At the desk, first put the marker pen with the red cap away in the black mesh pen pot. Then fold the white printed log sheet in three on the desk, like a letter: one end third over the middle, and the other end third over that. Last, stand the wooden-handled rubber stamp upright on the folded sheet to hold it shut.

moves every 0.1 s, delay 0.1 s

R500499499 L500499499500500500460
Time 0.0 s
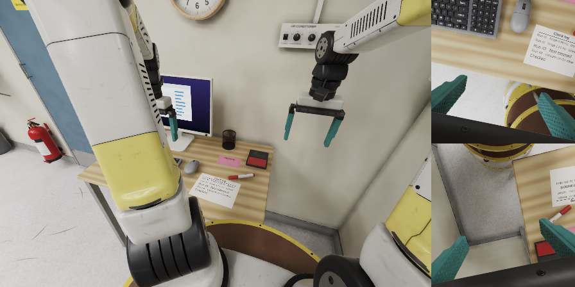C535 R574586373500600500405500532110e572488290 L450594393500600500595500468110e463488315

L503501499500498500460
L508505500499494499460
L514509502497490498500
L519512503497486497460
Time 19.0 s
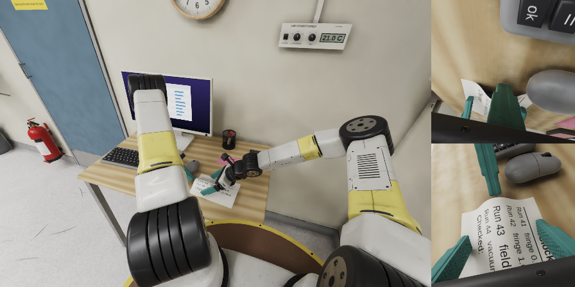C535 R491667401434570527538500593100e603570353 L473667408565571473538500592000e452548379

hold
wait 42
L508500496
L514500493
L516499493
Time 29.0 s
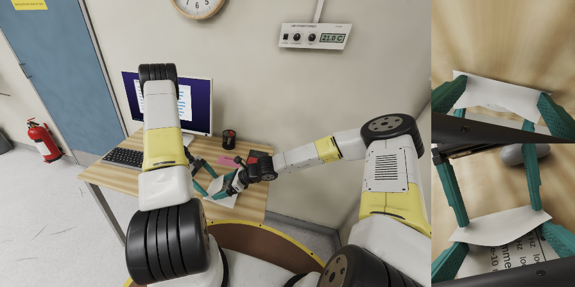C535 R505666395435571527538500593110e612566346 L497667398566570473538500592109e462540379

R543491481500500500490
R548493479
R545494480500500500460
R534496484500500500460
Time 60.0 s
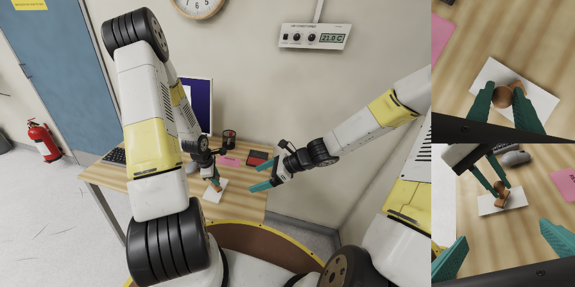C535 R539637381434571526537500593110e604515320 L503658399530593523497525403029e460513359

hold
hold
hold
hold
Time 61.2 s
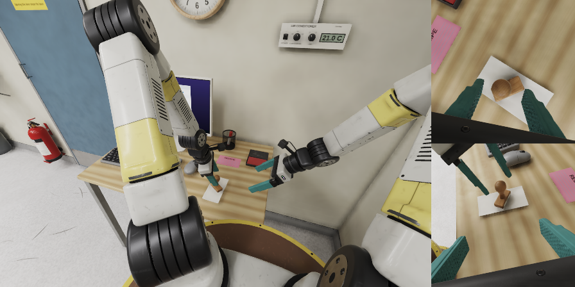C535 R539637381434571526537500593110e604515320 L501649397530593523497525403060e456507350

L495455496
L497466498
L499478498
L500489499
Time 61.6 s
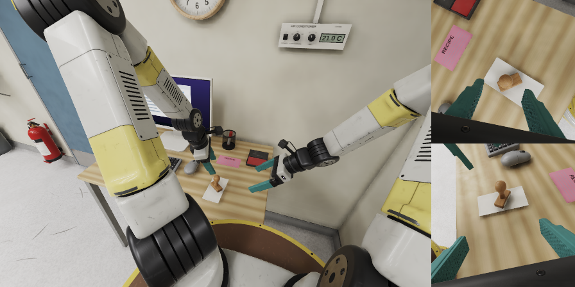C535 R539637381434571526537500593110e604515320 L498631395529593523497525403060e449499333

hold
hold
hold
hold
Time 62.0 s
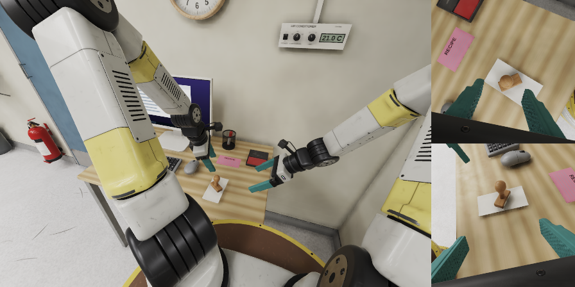C535 R539637381434571526537500593110e604515320 L498628395530593523497525403060e448498331

hold
hold
hold
hold
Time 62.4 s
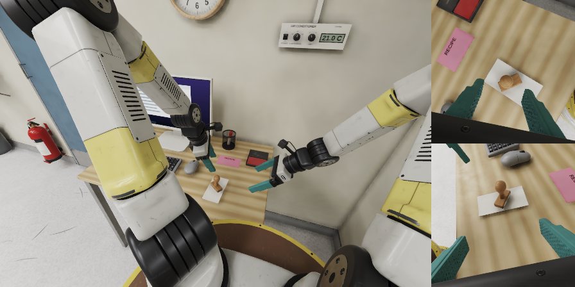C535 R539637381434571526537500593110e604515320 L498628395530593523497525403060e448498331

hold
hold
hold
hold
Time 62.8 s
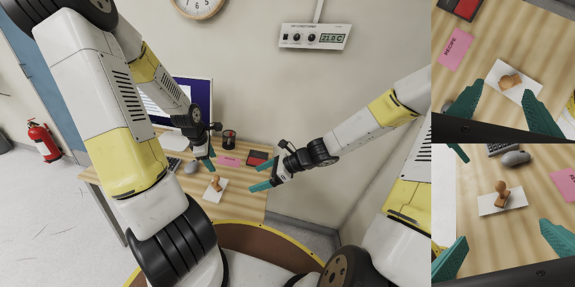C535 R539637381434571526537500593110e604515320 L498628395530593523497525403060e448498331

done
